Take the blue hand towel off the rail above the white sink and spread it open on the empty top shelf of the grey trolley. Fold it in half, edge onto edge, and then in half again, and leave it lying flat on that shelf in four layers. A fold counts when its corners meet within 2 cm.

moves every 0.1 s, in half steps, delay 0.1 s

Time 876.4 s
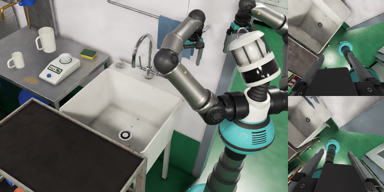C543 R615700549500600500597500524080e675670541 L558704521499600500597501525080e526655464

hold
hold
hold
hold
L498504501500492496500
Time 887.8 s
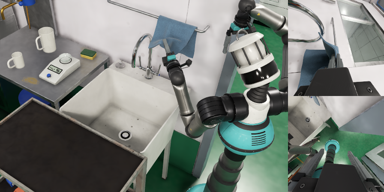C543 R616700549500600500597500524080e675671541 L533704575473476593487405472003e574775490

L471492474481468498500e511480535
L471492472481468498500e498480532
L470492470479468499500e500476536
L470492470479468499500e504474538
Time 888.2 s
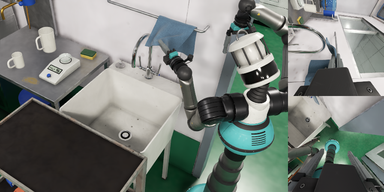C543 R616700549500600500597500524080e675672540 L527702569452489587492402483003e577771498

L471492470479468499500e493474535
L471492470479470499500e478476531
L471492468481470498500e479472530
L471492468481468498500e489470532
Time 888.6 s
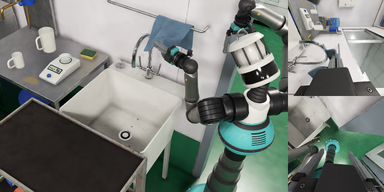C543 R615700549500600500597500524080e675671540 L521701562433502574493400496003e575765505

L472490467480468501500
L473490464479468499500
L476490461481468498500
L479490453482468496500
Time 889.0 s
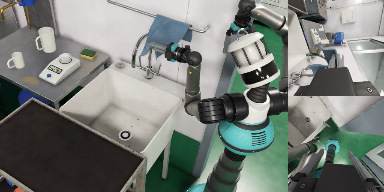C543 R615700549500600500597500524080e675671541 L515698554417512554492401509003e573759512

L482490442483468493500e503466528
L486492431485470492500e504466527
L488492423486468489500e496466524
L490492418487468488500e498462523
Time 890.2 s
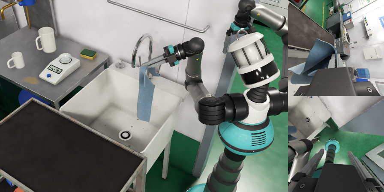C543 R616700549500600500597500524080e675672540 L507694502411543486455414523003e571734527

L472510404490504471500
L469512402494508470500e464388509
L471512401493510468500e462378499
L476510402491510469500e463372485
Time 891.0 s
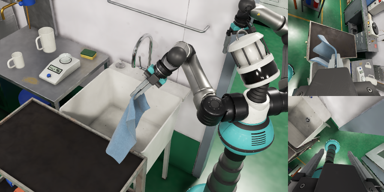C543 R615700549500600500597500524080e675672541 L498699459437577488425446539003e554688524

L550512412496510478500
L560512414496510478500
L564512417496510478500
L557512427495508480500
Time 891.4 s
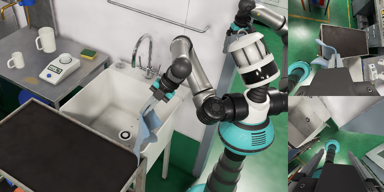C543 R616700549500600500597500524080e675672541 L509702440451586490421460546003e546670512

L549510437496506482500
L536506455496504487500
L523504470496504493500
L511502486498502496500
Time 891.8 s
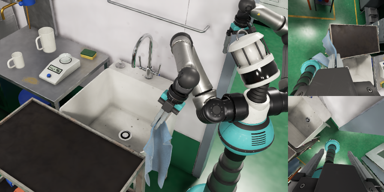C543 R616700548500600500597500524080e675672541 L518704428460591490419470551003e544660500

hold
hold
hold
hold
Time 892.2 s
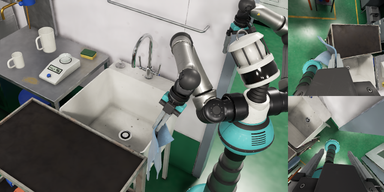C543 R615700549500600500597500524080e675672540 L519704426461592490419471551003e543659499

hold
hold
hold
hold
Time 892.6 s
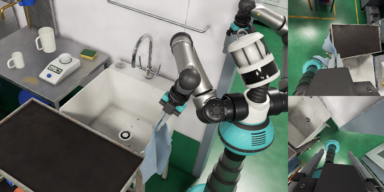C543 R616700549500600500597500524080e675672540 L519704426461592490419471551003e543659499

L500498500499500498500
hold
hold
hold
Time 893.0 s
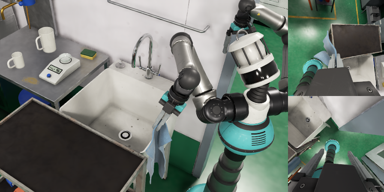C543 R615700549500600500597500524080e675672540 L519703426462592490419472551003e543659499

hold
hold
hold
hold
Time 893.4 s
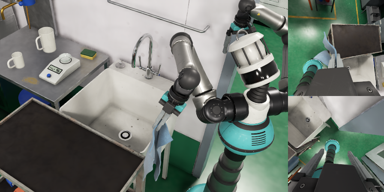C543 R616700549500600500597500524080e675672540 L519703426462592490419472551003e543659499

hold
hold
hold
hold
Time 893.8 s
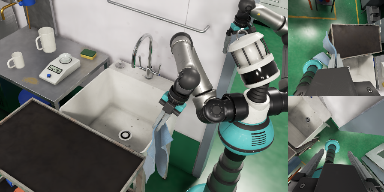C543 R616700549500600500597500524080e675672540 L519703426462592490419472551003e543659499

hold
hold
hold
hold
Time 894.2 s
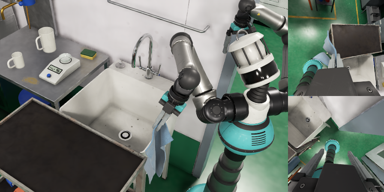C543 R616700549500600500597500524080e675672540 L519703426462592490419472551003e543659499

hold
hold
hold
hold
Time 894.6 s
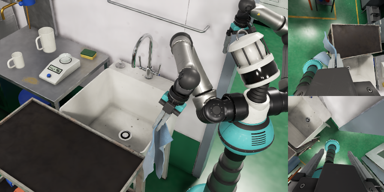C543 R616700549500600500597500524080e675672540 L519703426462592490419472551003e543659499

hold
hold
hold
hold
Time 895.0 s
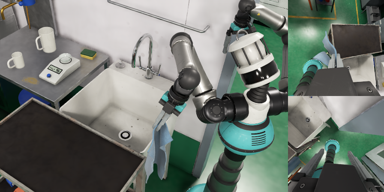C543 R616700549500600500597500524080e675672540 L519703426462592490419472551003e543659499

hold
hold
hold
hold
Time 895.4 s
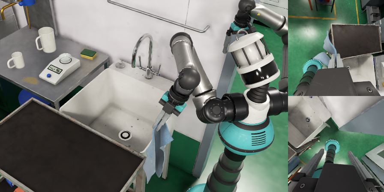C543 R616700549500600500597500524080e675672540 L519703426462592490419472551003e543659499

hold
hold
hold
hold
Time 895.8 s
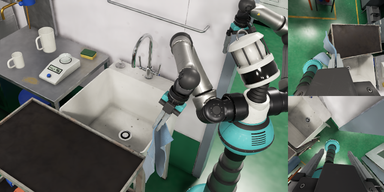C543 R616700549500600500597500524080e675672540 L519703426462592490419472551003e543659499

hold
hold
hold
hold
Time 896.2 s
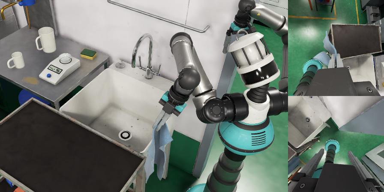C543 R616700549500600500597500524080e675672540 L519703426462592490419472551003e543659499

hold
hold
hold
hold
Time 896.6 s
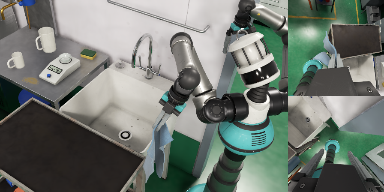C543 R616700549500600500597500524080e675672540 L519703426462592490419472551003e543659499

hold
hold
hold
hold
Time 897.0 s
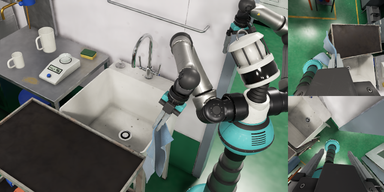C543 R616700549500600500597500524080e675672540 L519703426462592490419472551003e543659499

hold
hold
hold
hold
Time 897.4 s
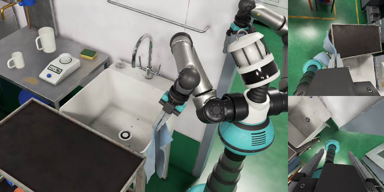C543 R616700549500600500597500524080e675672540 L519703426462592490419472551003e543659499

hold
hold
hold
hold
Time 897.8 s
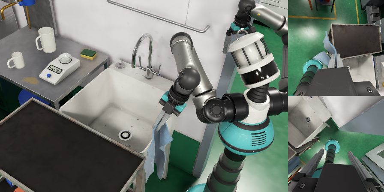C543 R616700549500600500597500524080e675672540 L519703426462592490419472551003e543659499

hold
hold
hold
hold
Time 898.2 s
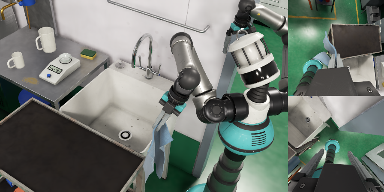C543 R616700549500600500597500524080e675672540 L519703426462592490419472551003e543659499

hold
hold
hold
hold
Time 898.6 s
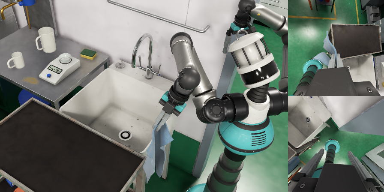C543 R616700549500600500597500524080e675672540 L519703426462592490419472551003e543659499

hold
L502502499496500500500
L502502499490498498500
L502504499483496497500
L502510499478494496500
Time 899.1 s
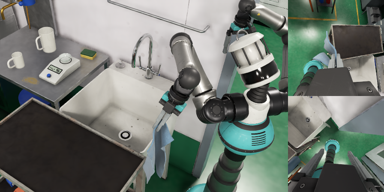C543 R616700548500600500597500524080e675672540 L519704426462592487419474552003e543661501

L498526501475496490500
L493544504475496486500
L486564507479496486500
L479580513484498486500
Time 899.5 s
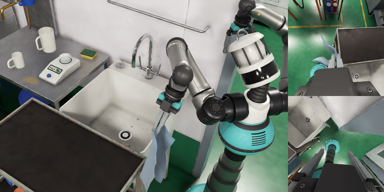C543 R616700549500600500597500524080e675672540 L519709427469590469416489552003e540673510

L473590518489500487500
L466592521495500489500
L459590525
L454586529
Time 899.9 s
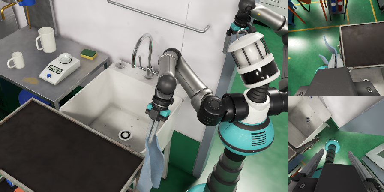C543 R616700549500600500597500524080e675672540 L513729430478589460415502552003e538692518

L448574535502500504500
L440558541503500505500
L435542544504502507500
L431532546505502506500
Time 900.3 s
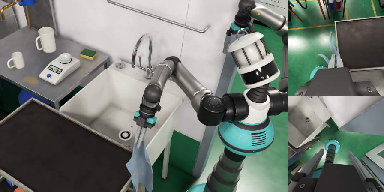C543 R616700549500600500597500524080e675672540 L501745437477589461414501552003e541705522

L430530548504500504500
L433532549503500505500
L435536548503500505500
L436540547504500504500
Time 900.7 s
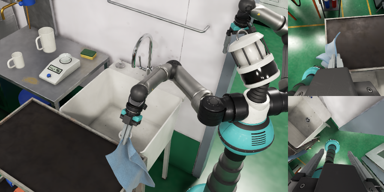C543 R615700549500600500597500524080e675672540 L486753448473589463415496552003e543711523

L438544546505500506500
L440548546504500509500
L442550545505502511500
L441554543509502513500
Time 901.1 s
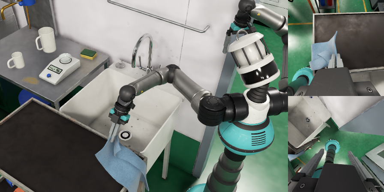C543 R615700549500600500597500524080e675672540 L472763458470589465415491551003e542717522

L443556542510500515500
L445558543511500517500
L446556540512500519500
L445554538512500519500
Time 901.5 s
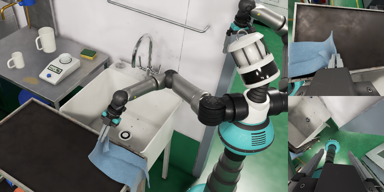C543 R615700549500600500597500524080e675672540 L460775468461587471416479551003e541723520

L446550536512500519500
L448546535512500519500
L455540531509500518500
L463532525507500514500
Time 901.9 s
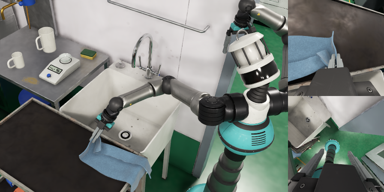C543 R616700549500600500597500524080e675672540 L448787476449583478420464548003e539730518

L472522516507502510500
L483514511505502506500
L492506506502500504500
hold
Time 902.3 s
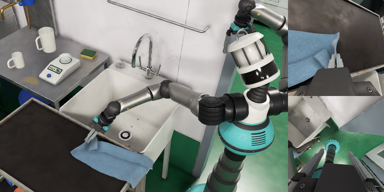C543 R615700548500600500597500524080e675672540 L441792480442580482424455546003e538734515

hold
hold
hold
hold
